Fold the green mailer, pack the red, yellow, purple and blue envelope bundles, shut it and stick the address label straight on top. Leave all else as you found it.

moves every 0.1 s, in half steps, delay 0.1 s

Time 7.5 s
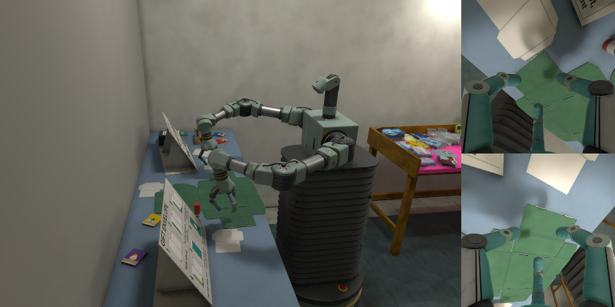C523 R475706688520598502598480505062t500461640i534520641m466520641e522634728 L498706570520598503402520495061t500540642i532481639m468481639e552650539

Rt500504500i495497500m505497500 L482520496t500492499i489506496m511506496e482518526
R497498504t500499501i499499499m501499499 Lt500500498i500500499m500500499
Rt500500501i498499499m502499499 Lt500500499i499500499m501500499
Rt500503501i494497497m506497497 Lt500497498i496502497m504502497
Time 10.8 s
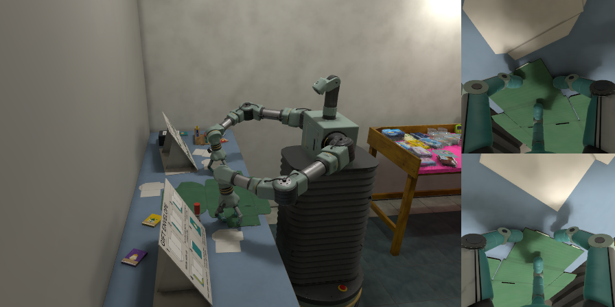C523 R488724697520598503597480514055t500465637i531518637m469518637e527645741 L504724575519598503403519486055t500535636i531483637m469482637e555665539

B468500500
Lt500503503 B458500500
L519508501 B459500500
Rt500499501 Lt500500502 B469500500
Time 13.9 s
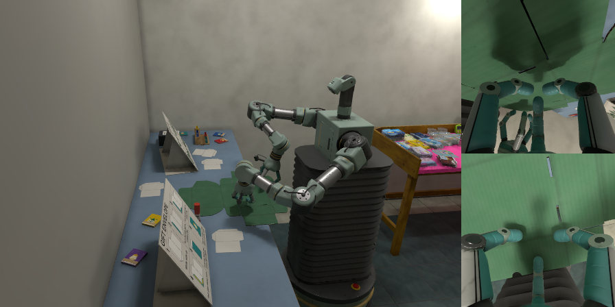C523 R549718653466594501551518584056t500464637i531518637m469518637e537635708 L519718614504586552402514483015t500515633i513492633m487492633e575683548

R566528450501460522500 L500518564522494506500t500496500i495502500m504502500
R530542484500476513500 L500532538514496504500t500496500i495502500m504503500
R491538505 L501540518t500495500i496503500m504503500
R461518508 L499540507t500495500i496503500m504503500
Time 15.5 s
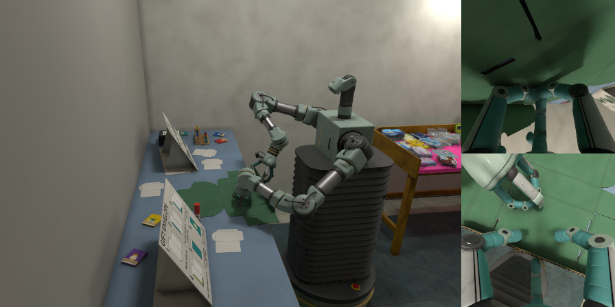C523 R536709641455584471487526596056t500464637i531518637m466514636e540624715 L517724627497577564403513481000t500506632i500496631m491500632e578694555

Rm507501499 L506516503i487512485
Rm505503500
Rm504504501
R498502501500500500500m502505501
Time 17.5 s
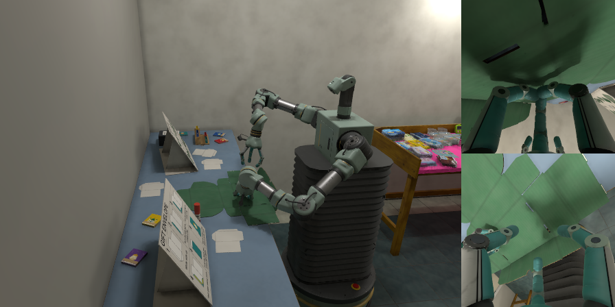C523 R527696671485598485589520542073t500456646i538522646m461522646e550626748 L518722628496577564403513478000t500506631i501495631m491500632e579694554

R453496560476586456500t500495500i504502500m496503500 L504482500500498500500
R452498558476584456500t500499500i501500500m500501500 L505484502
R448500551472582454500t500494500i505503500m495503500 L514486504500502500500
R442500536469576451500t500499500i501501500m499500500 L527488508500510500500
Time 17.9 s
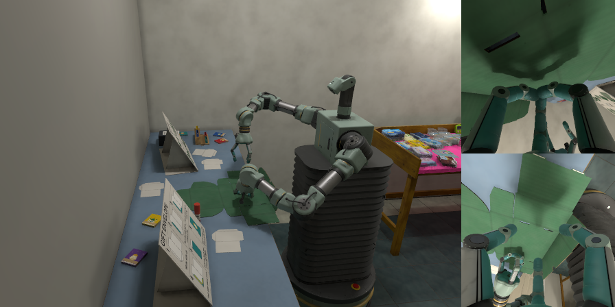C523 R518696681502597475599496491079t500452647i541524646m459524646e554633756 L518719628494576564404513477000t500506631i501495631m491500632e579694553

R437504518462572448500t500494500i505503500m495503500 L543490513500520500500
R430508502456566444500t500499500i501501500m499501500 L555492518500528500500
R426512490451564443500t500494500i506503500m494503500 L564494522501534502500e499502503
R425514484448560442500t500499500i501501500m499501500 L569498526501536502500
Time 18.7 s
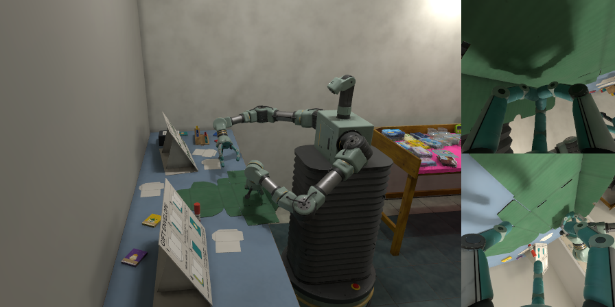C523 R495700681519562424544426450097t500443647i549528647m451528647e550655752 L536718635512576563401511506000t500506631i501495631m491500632e579694553

R481560483 L524532503
R493550488 L512534500
R500530496 L504528500
L503516501
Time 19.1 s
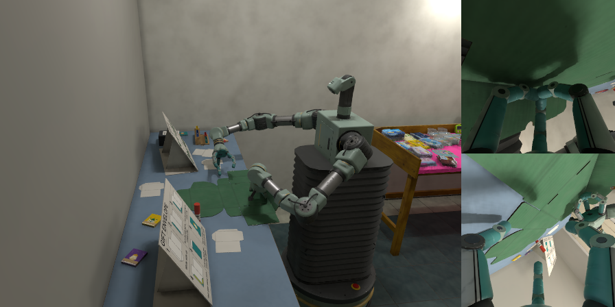C523 R490710678517555418534419452099t500442647i550529647m450529647e548663745 L541723636516576563401512511000t500506631i501495631m491500632e581697552

hold
hold
hold
hold
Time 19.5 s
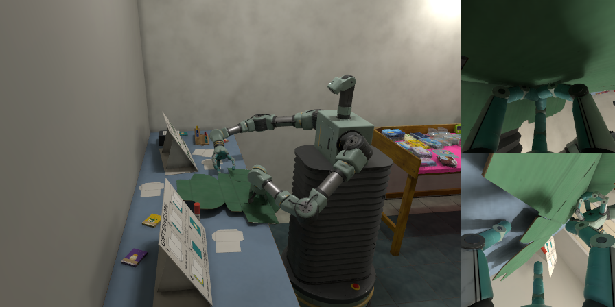C523 R490712678516556418534419452099t500443647i550529647m450529647e548664745 L541725636516576562401512511000t500506631i501495631m491500632e582697553

hold
R504496498
Rt500499499
hold
R504496498t500499500
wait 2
R507496471t500501500 L502500499
R511496449 L501498497
R512496439504502498500t500505500i495497500m505497500 L496490497
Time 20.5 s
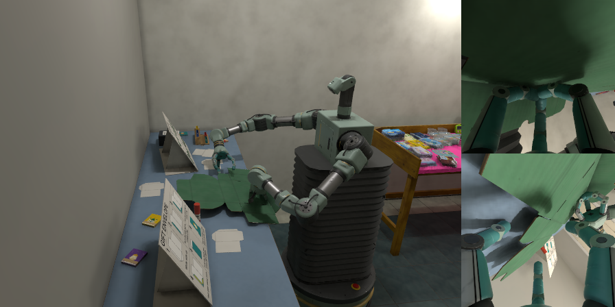C523 R490712677516556419534419452100t500442647i550529647m450529647e548664745 L541725636516577562401512511000t500506631i501495631m491500632e582697553

R510496451507504496500t500509500i489494500m511494500 L491480496500498500500
R506498469512508493500t500501500i498499500m502499500 L483468493501490497500m521507484
R503500485517510493500t500505500i493496500m507496500 L478464494498478492500
R499502494517510493500t500511499i487492498m513492498 L477470495497456486500
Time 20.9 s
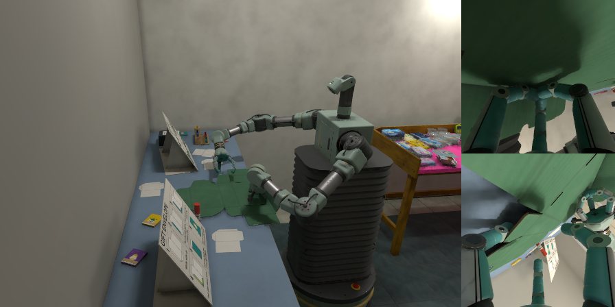C523 R492712669516558420532420448086t500447647i543525647m457525647e547664743 L539723635515576563401512510000t500506632i501495631m491500632e581696552

R499504498517510493500t500512499i485491498m515491498 L475480496493438479500
R497506499514508492500t500511498i486492497m514492497 L476488497493426474500e513526511
R498506496514508492500t500499501i506503501m494503501 L473492496492422473500e511528517
R498506496514508492500 L474494498494420472500
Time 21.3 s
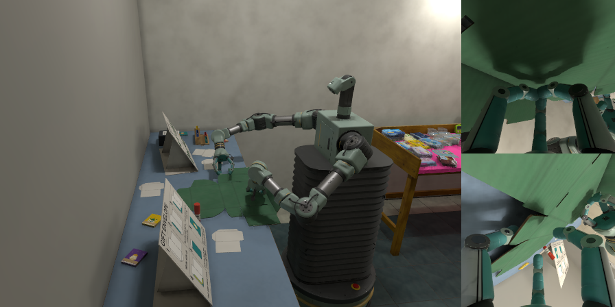C523 R491713668514565425525425439057t500458645i530517645m470517645e546661742 L535719634504577563405523478000t500506632i501495631m491500632e581697553

R497504495515510494500t500497500i507504500m493504500 L475494496492420473500
R498504496515510494500m498501499 L475494496493420474500
R498504496515508494500t500501500i499500500m501500500e491482480 L476494497493424474500
R499502498511506496500t500504500i496498500m504498500 L480504497496440480500
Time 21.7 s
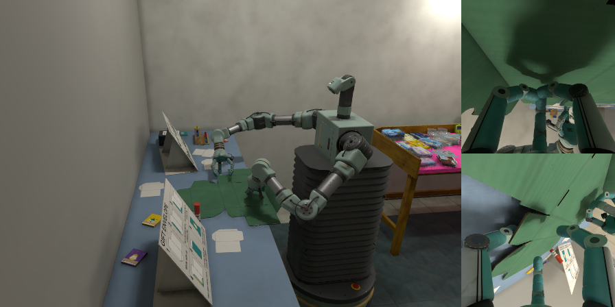C523 R490715667513570430518429432070t500455646i537521645m463521645e545659740 L530719634488581558430535437000t500506632i501495631m491500632e582701556

R499500498507504496500t500506500i493496500m507496500 L486514499497460486500e496502509
R500498500504502498500t500506499i493496499m507496499 L493526499e502502499
Rm505497499 L497532499e505504497
R504496498t500504499i497498498m504498498 L500538500
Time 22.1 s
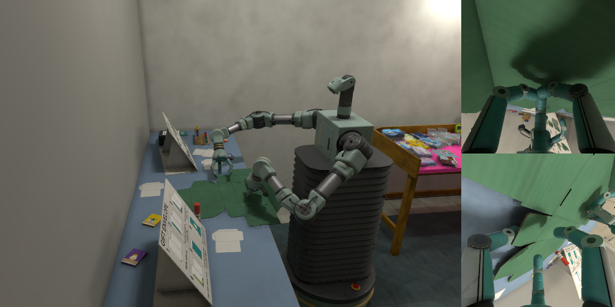C523 R489716667513574434514432428059t500460646i531518645m469518645e544657738 L526721633481584552455539420000t500506632i501495631m491500632e582701558

R505496497503500501500t500505499i496497497m505497497 L502538499
R508494489514500504500t500511498i488493495m512493495 L502528499
R512492480528500505500t500512497i487493495m513493495 L503526501
R512492473538500507500t500513496i487493494m513493494
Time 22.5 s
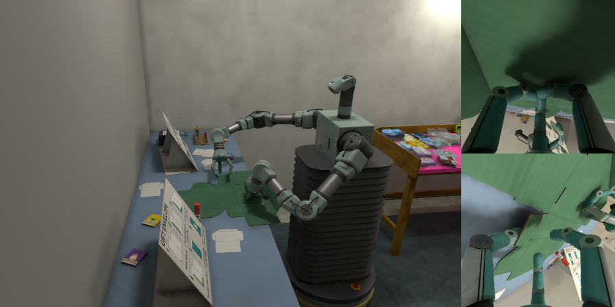C523 R490715667512575435515434426044t500466645i525514642m476514642e543656738 L526725633479583551454538419000t500505631i501495631m491500632e583703557

R512490473543500508500t500507497i494497497m506497497
R511492474543500508500t500493497i507504494m493504494
R508490477543500508500t500491498i500500495m500500495
R505494479542500507500t500490502i488493493m512493493
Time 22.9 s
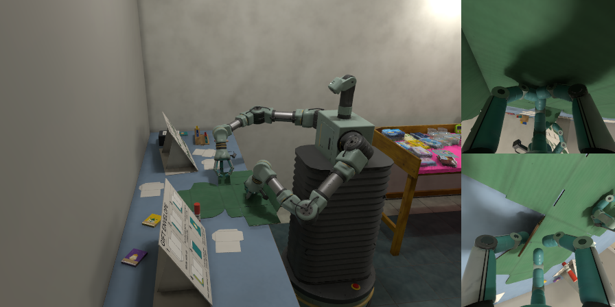C523 R492715663509589454518454413025t500473641i515509636m485509636e541647733 L526725633479584550454537419000t500505631i501494631m491499632e583702557

R502496483542500507500t500502501i481489491m519488491
R503498485541500505500t500511498i480488487m520488487
R502496487539500504500t500513496i486492490m513492490
R504496491537500500500t500512496i505506504m495506504
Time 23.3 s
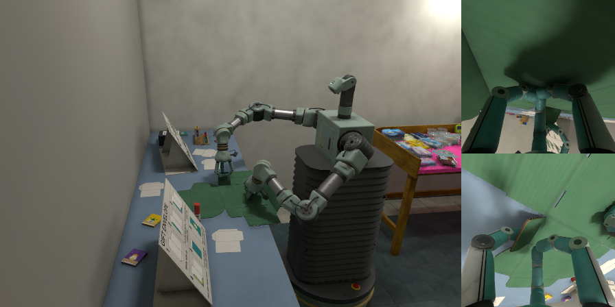C523 R492714661505597478519477405013t500469642i506500629m494500629e538639721 L526725633479584550454537419000t500505631i501494631m491499632e583702557

R504496495535500497500t500513490i499504504m502504504
R505494497534500495500t500512491i499504502m502504502
R505494497531500494500t500512491i492497495m508497495
R505496497520500496500t500512492i486493488m514493488
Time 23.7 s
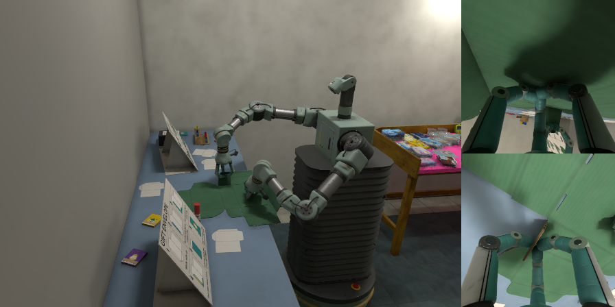C523 R493714660506600498519497402005t500484633i507503632m493503633e537635709 L526725633479584550454537419000t500505631i501494631m491499632e583702557

Rt500513490i483491484m517490483
R501496502504500500500i484491485m516490484 Lm521508483
Rt500513491i483490485m517490484
hold
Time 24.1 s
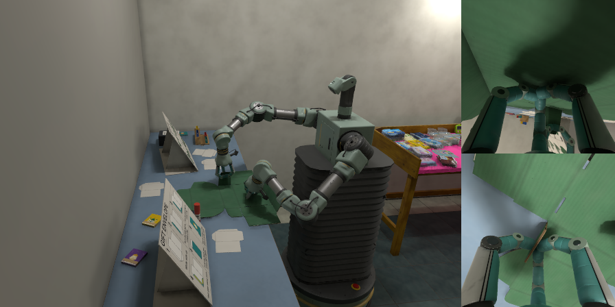C523 R494714660507599507519506402002t500487632i506503631m494503632e538634703 L526725633479584550454537419000t500504631i501494631m491499632e583702557

R505496502501500502500
R526492497500502509500
R549488494499506519500
R571490496497510524500
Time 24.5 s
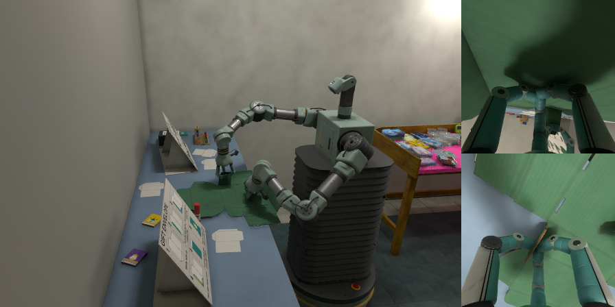C523 R494714660506600508519506402001t500487632i505503632m494503632e538633704 L526725633479584550454537419000t500504631i501494631m491499632e583702557

R583500502495512528500
R583514507493514529500 Lt500489490i486514484
R581532506489514531500
R571548505489514529500
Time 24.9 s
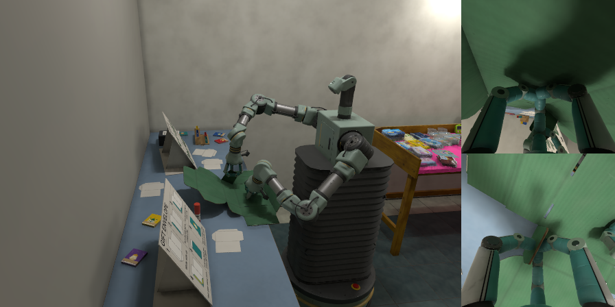C523 R505712660489599505512506401000t500488631i504503631m494503632e540626715 L526725633479584550454537419000t500504631i501494631m491499632e583702557

R559560504486514528500e497546536
R540562503489510517500e493564529
R522560502491506509500e492576527
R504554500e493570517
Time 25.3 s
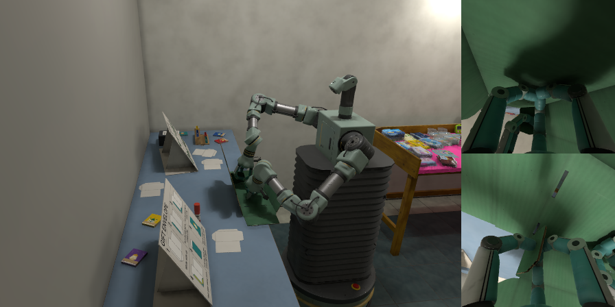C523 R515718660472596500503501400000t500488630i504503632m494503632e540629722 L526725633479584550454537419000t500504631i501494631m491499632e583702558

R498552501e495568512
R500554500e496572509
R502554499e497574506
R502544499e497558504
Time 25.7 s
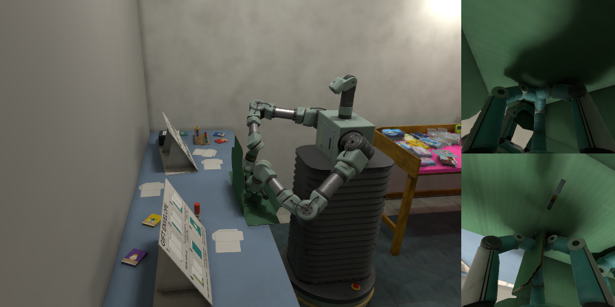C523 R515724660470595498502499400000t500488630i504503631m494503632e539639724 L526725633479584550454537419000t500504631i501494631m491499632e583702558

hold
Rm518491485
hold
hold
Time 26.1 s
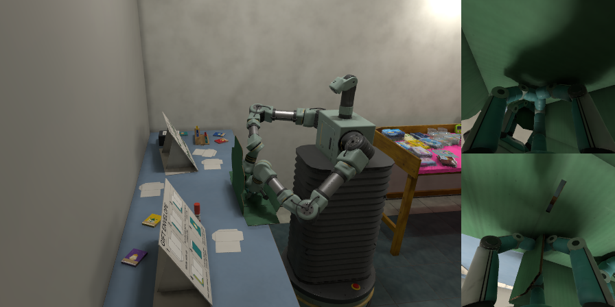C523 R515725660470595497502498400000t500487630i504502631m494502631e539644726 L526725633479584550454537419000t500504631i501494631m491499632e583702558

L507496492504504495500
L513472477504506495500t500489491i485512484
L521448447505510497500t500493493i490509489m516506488
L523432417507514505500t500499498i499504497m507501496
L530444383510522510500t500513502i513496501m493493500
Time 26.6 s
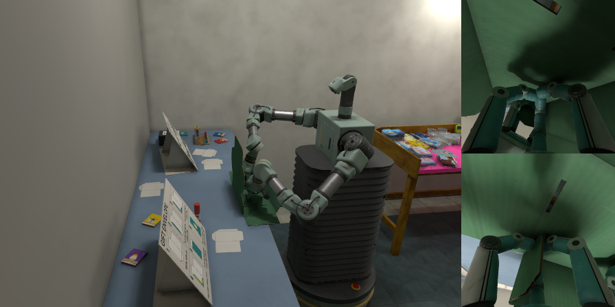C523 R515726660471596497502498400000t500487630i504502631m494502631e539644726 L528722630481584552453538421000t500505632i501494631m491499632e583700554

L534462361513530516500t500504501i507499501m499496500
L537476350515536519500t500510500i512496501m493493500
L541478350516536521500t500503500i505499501m497497501e602474403
L545480357515536519500t500511501i511495501m491493501
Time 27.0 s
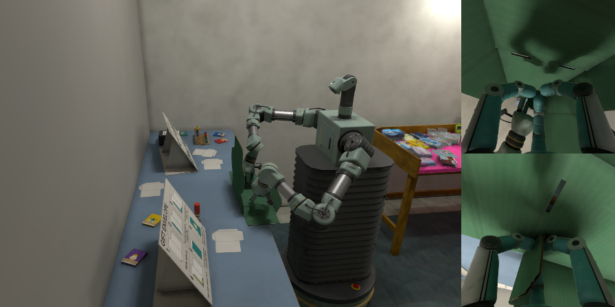C523 R515726660471596497502498400000t500487630i504502631m494502631e539644726 L534714608483579560438539432010t500513633i510492632m488495632e595695537

L551482372514532517500t500503500i504499500m497497500
L569494417511526512500t500510500i509495500m492495500
L588506470507516508500t500513502i514492505m487492504
L585516526t500516508i515491510m485491510
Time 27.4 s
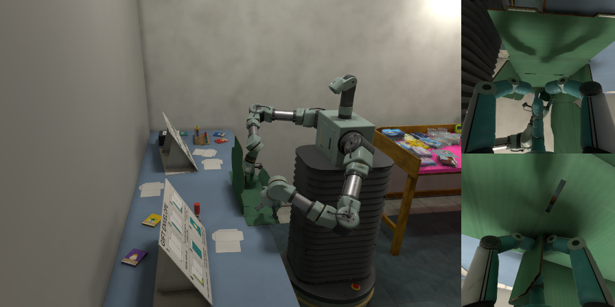C523 R515726660471596497502498400000t500487630i504502631m494502631e539644726 L543711586487572569422536448027t500522633i518489632m481489633e612690523

L562516560t500514510i511494509m488493509
L513512570t500509508i508496507m492496507
L469508560t500506504i504498503m496498503
L430504538t500502501
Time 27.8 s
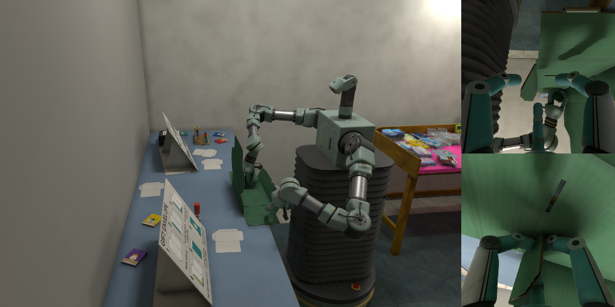C523 R515726660471596497502498400000t500487630i504502631m494502631e539644726 L554713593489571570420535451064t500541643i534480643m465480643e620693522

L409502520
L404500525
L411498542
L432498567e423514560
